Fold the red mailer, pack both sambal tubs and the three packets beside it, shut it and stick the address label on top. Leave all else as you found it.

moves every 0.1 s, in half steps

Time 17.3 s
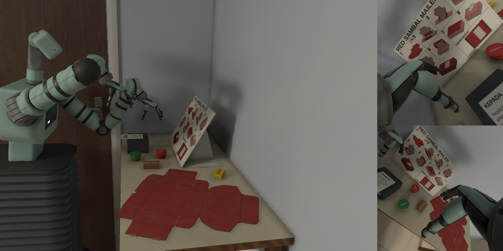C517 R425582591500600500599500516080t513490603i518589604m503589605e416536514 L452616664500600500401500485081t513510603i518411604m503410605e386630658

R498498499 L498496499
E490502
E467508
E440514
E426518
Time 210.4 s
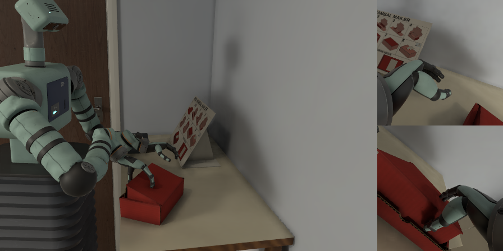C517 R463631499518598495594482471072t513499605i518584605m504585605e433595434 L487627552570546445434512426030t513482604i518439605m503440605e390620610

R488508502508500520500t499499500m500501500e488512496
R490512502506500520500e498502496
R494510502506500518500
R496510502506500516500m500497501
R496508500504500514500m500496501
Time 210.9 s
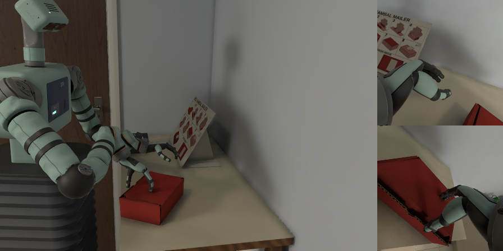C517 R461634500502600500596498471076t512498605i518585605m504588605e432596433 L487627552570546445434512426030t513482604i518439605m503440605e390620610

R496506500504500510500m500495501
R496504500502500506500m500494501
R496502500m500493501
hold
Rm500492501
Rt500498500i500502500m500495502
R492504502500500498500t500495499i500505499m500498502
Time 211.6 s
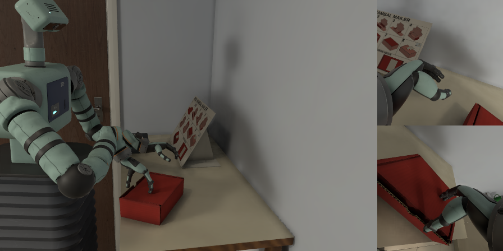C517 R461635500500600500596500471075t512497605i518585605m504586605e432595433 L487627552570546445434512426030t513482604i518439605m503440605e390620610

R488506504496500490500t500494498m500499501
R488510504494500480500t500494498m500500501
R490514504492500474500t501500500i500496501m500498500
R496510500494500480500t500504501i500498500m500501499e480524508
R504504498498498490500t500510502i500496501m500499499e488512502
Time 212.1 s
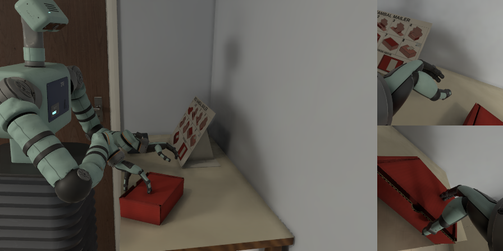C517 R460637501517598495594482471080t513493604i518585605m504587606e429601435 L487627552570546445434512426030t513482604i518439605m503440605e390620610

R512500496500494498500t500515502i500494502m500497500
R520498494500486500500t500517501i500490502m500494500
R524496494500482500500t501511501i500494502m500496501
R524498496500480500500t501508500i500496501
R524498496500480500500t501503500i500499500m500499500
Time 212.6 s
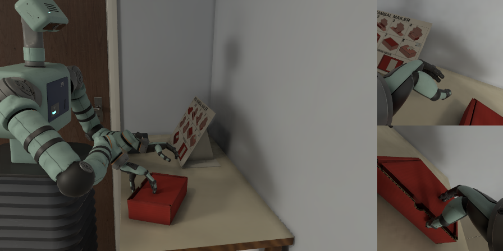C517 R465637500519598496596480481063t512506606i518580607m503584606e433592431 L487627552570546445434512426030t513482604i518439605m503440605e390620610

R524496496500482502500t500500499i500500499e520452480
R520496498500484502500t500497499i500502499m500500499e516460486
R512496500502488500500m500501500e510474488
R504488500502494502500t500495500i501506499m500502500
R496478500500498504500t500491500i501509498m500504500
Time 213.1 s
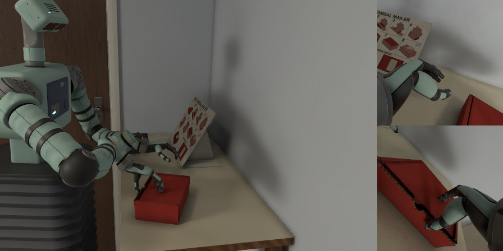C517 R470636499519598499598481495066t513502605i517579607m503584606e437584427 L487627552570546445434512426030t513482604i518439605m503440605e390621610

R494468500500500506500t500488499i500510497m500505500
R496466500500500508500t500490498i500508498m500505500
R498474500
R498486500500500502500
R498492500
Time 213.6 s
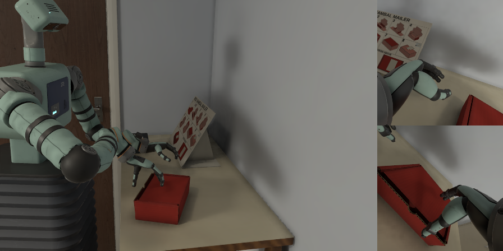C517 R469630499514599499599486496080t513490603i518589604m503590606e438581426 L487627552570546445434512426030t513482604i518439605m503440605e390621610

hold
hold
R498498500
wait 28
B497498509
B490494524
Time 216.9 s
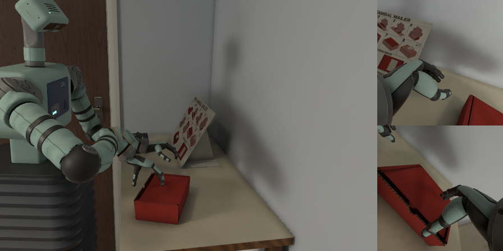C517 R469630500514599500599486497080t513490603i518589604m503590606e439581427 L487627553571546446435511425030t513482604i518439605m503440605e389621610

B483490541
B479487554
B476484561
B475484562
B477486558
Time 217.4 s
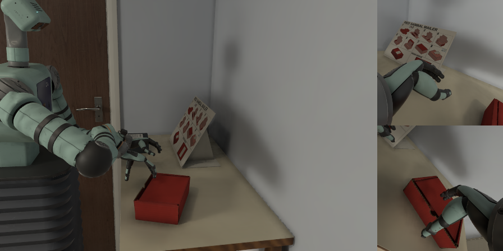C517 R460630512514599502598486516080t513490603i518589604m503590606e445581435 L466626567580546461451512414030t513482604i518439605m503440605e360621605

B481488548
B487492533
B494496515
hold
hold
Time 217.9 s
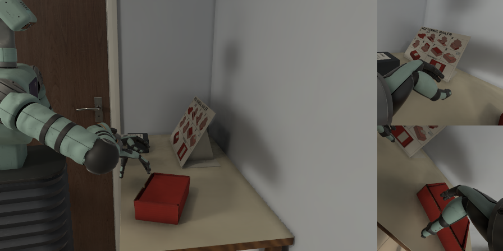C517 R455630518514599504595486526080t513490603i518589604m503590606e448581439 L456626573584546470460512409030t513482604i518439605m503440605e345621599

hold
hold
hold
hold
hold
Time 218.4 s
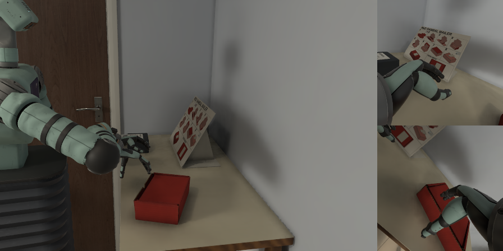C517 R455630518514599504595486526080t513490603i518589604m503590606e448581439 L456626573583546470460512409030t513482604i518439605m503440605e345621599

hold
hold
hold
hold
hold
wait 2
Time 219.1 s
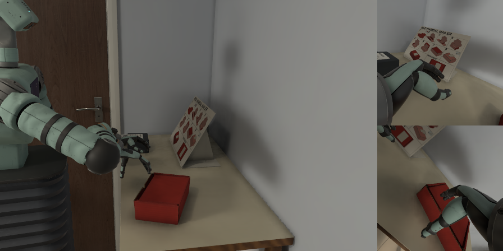C517 R455630518514599504595486526080t513490603i518589604m503590606e448581439 L456627574583546470460512409030t513482604i518439605m503440605e345621599

R498472499 L468496534518508504500t500502500i500498500m500498500
R501452496500498500500t500507501i500494501m500497499 L438494568535514509500e445452587
R516466478497484501500t500513501i500488501m500492499 L429494582539518510500e438432600
R532490458496470505500t500515501i500485501m500489500 L433498585541518511500e440420596
R545500445496464505500t500513500i500488500m500487500 L435500584541518509500e441410586
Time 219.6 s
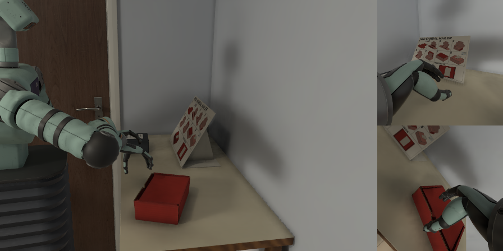C517 R459624514511599504592488537067t513500605i518578605m503583605e448573431 L442627590576560475448532421034t513484604i518437605m503438605e332607619

R549502440496464505500t500512500i500488500m500487500 L434500582541518509500e441402573
R549502440496464505500t500513500i500488500m500488500 L434500582541518511500e443396559
R548500442498462506500t500515500i500488500m500488500 L433498585541516511500e447396546
R549500444498462506500t500512500i500488500m500488500 L431500585541516511500e451398535
R549502444496464505500t500503500i500495500m500488500 L432502581541518511500e457404524
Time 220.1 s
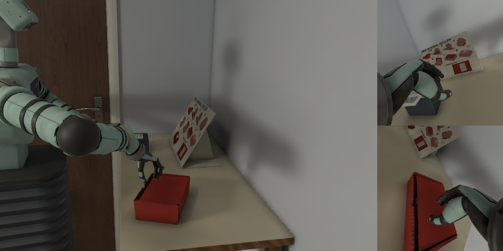C517 R472625499505600503574494567030t513519605i518560605m503564605e442558412 L422628614565575489432552448034t513484604i518437605m503438605e316579634

R549502444496464505500t500503500i500495500m500495500 L434502580541518511500e466412514
R547502444496464505500t500502500m500495500 L436500580541516511500e472418508
R547502446496466505500t500503499i500496499m500501500 L440500575537516510500e482426505
R542498453499470504500t500501500i500499500m500498500 L445498566533514508500
R527496469499480502500t500503499i500497499 L461498542523508505500
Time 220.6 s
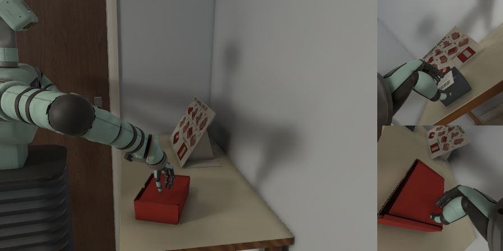C517 R486626485500600501549499587021t513523604i518555605m503558605e441546410 L405629635557582508420557479034t513484604i518437605m503438605e309556636

R511496485500490500500t500508498i500495499m500497499 L479498520512504502500
R502498492500496500500t500501500i500499500m500499500
Rt500498501i500503501 L497498501
Ri500504501
hold
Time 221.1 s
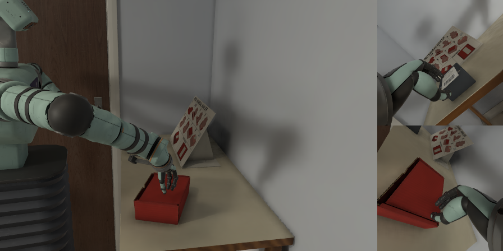C517 R487626483500600501545499589019t513523605i518555605m503556605e441546410 L403629638556582511420557484034t513484604i518437605m503438605e308554636

Rt500499500
hold
hold
R497498497
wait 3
L519516506502500501500
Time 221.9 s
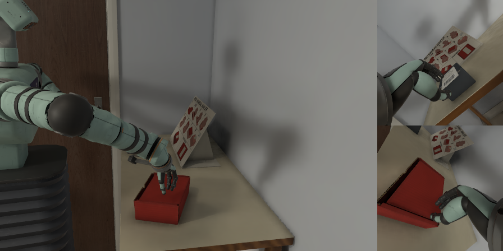C517 R487626482500600501545499589020t513523604i518556605m503556605e441546410 L403629638556582511420557484034t513484604i518437605m503438605e308554636

L539534510t500499500i500501500
L548530509m500501500
L546516506t500497500i500503500m500503500
L537502503m500501500
L525496502t500492499i500505499m500502499
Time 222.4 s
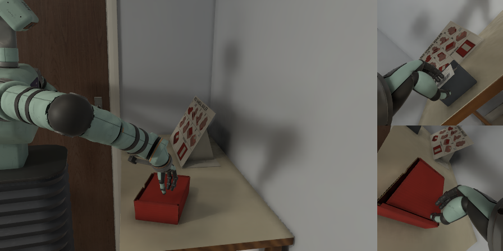C517 R487626483500600501545499589020t513523604i518556605m503556605e441546410 L414636641556582511419557484030t513482604i518439605m503439605e313568636

L513496500t499500500i500501500m500501500
Lt500495499i500504499m500503500
Lt500502501i500500501m500501501
L498496499t500498500i500502500
Lt500493499i500504499m500501499
Lt500497500i500504500m500505500
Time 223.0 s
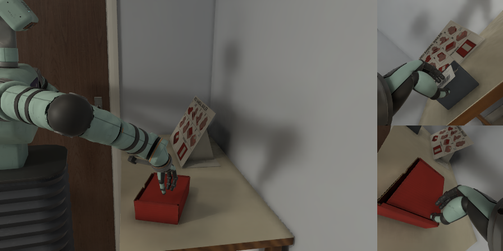C517 R487626482500600501545499589020t513523604i518556605m503556605e441546410 L416635641556582511419557484022t513477604i518444605m503441605e314569636

Lt500497500i500504500
Lt500499501
Lt500498501i500504500m500505500
Lt500497500i500504500m500505500
Lt500496500i500504500m500505500
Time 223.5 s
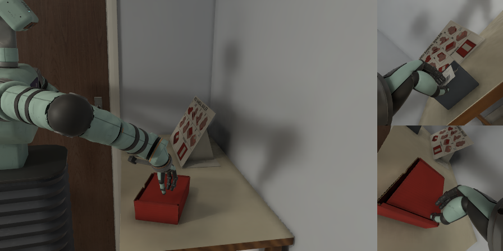C517 R487626482500600501545499589020t513523604i518556605m503556605e441546410 L416635641556582512419557484012t513473605i518449605m503448606e314569636

Lt500495500i500505500m500501500
Li500505500
Lt500499499m500500499
L500490500t500492497i500504498m500504498
L500482500t500491497
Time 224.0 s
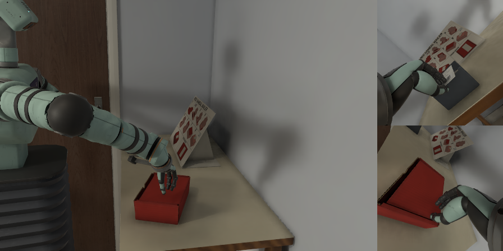C517 R487626482500600501545499589020t513523604i518556605m503556605e441546410 L416635641556582511419557484009t513472605i518453606m503449605e314569637

L498472499t500491497i499504498m500504499e504470508
L500462500t501493498
L500450500t500496499i499505498m500502500
L497440501t500495499i500506498
L495434503i500505498
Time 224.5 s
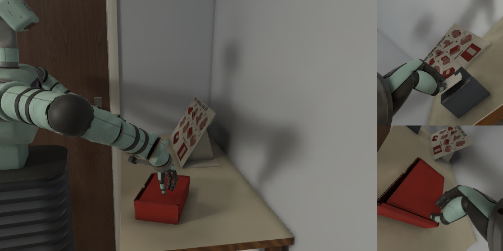C517 R487626482500600501545499589020t513523604i518556605m503556605e441546410 L416625641556582512419557484000t513465603i517456604m503453604e314557638

L494430500t501494498i500506498m500503499
L496434499t501492497i500507497m500504498
L500444500t501491497
L501462498t501490496i499508497m501504498
L501478498
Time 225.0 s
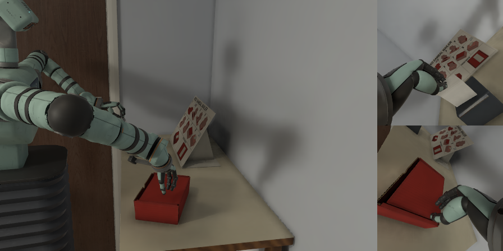C517 R487626482500600501545499589020t513523604i518556605m503556605e441546410 L416609642556582512419557484000t513465603i518456604m503454604e317538638

hold
Lm500504498
hold
hold
hold
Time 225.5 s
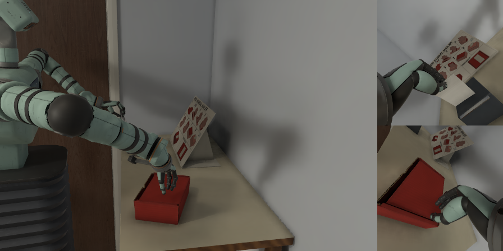C517 R487626482500600501545499589020t513523604i518556605m503556605e441546410 L416608642556582511419557484000t513465603i517456604m504455604e318537638

hold
hold
L496494499
hold
hold
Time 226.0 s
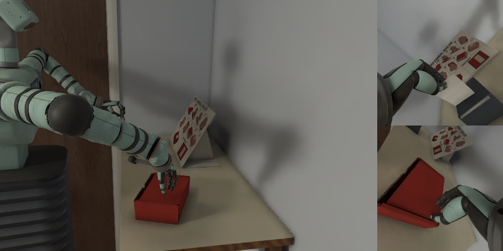C517 R487626482500600501545499589020t513523604i518556605m503556605e441546410 L416608642556582512419557484000t513465603i517456604m504455604e318536638

hold
L522496452500504500500e498538508
L545494405500506500500e506570514
L554492385500508500500
L554494385500510500500m500505498
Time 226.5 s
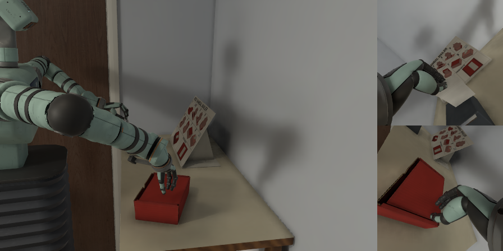C517 R487626483500600501545499589020t513523604i518556605m503556605e441546410 L424607626556582510419557487000t513464603i517456604m504455604e320548640

L551494386500510500500
L549494388500510500500e566584504
L548494389500510500500e581580497
L547492391498508499500e588582486
L549492392498508499500e594582476
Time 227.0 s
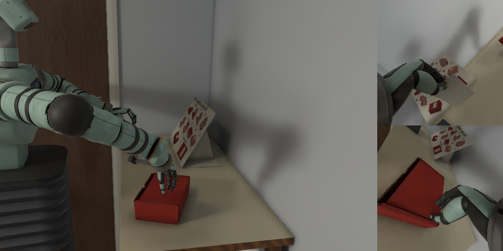C517 R487626482500600501545499589020t513523604i518556605m503556605e441546410 L439606596557582505418557493000t513465603i517456604m503456604e339572640

L551494393500510500500e600576465
L551494393500508500500e603568453
L551492393500508500500e602560444
L551494393500508500500e599550435
L551496393498508499500e595540427
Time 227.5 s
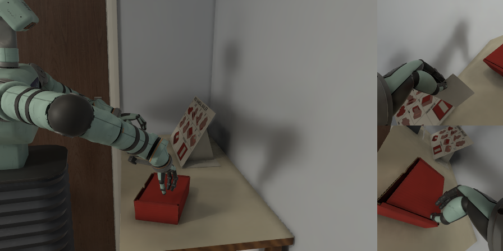C517 R487626482500600501545499589020t513523604i518556605m503556605e441546410 L455606567557582501418557500000t513465603i517456604m503456604e367590627

L549494392498508499500e588530423
L548494396500508500500t500491497m501505497e582522421
L549492398500508500500e576512419
R497500501 L550492396498508499500e571504418
R497516501498498499500 L549492394499508497500e565494414
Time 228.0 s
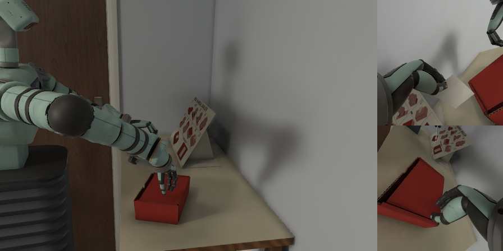C517 R487626482500600501545499589020t513523604i518556605m503556605e441546410 L468605540556583497418556505000t513465603i517457604m504456603e390595605

R496532499 L549492392499508497500e560488410
R497532497 L549492394498508499500e555482408
R498522499 L549498400498508499500e547478412
R497514501 L542530423498506499500e529486429
R497510501 L529562450498504499500e508502448
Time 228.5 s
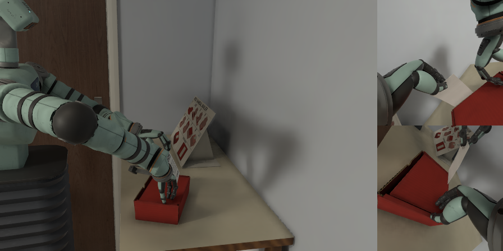C517 R488634481500600500544500590020t513523604i518556605m503556605e442550411 L483605510556582494418557512000t512465603i517457604m504456603e404591581

R497504503 L500564481e490518478
L473552506
L464546514t502487495m499501500
L465542510t502486494
Rt500501500 L470540507
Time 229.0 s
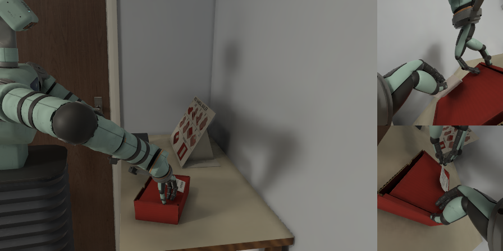C517 R488635482500600500544500590020t513522604i518555605m503555605e442551411 L480621507556582492419557512000t512465604i517457604m504456603e399598579

L475540507i500508497m500503499
L481538507e487514506
L486532506
Ri500501500m501501501 L488526505
L491520503
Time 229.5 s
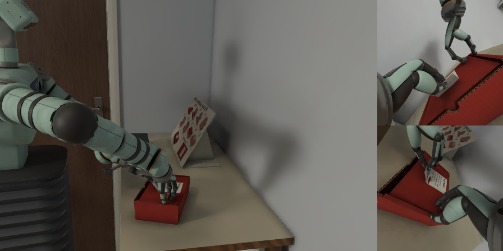C517 R488635482500600500544500590020t512523604i518555605m503555605e442551411 L474631508557582492419557512000t512465603i517457605m503456604e395603580

L497514501
Rt501501500
Rm500501501
hold
Rt501502500
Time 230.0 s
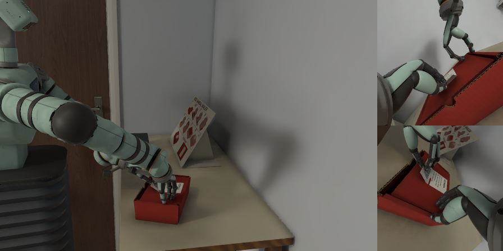C517 R488635482500600500544500590020t512523604i518556605m504555605e442551411 L473633508557582492419557512000t512466604i517457604m503456604e395604580

L500502500
L504502501501500509500t501491497i500505498m500503499
Rt501502500m499501501 L513498500504500533500t500498500i500501500m500501500
L521496498509500556500t500501500i500499500m500499500e547450477
L525500495511500564500i500498500m500498500e553438465
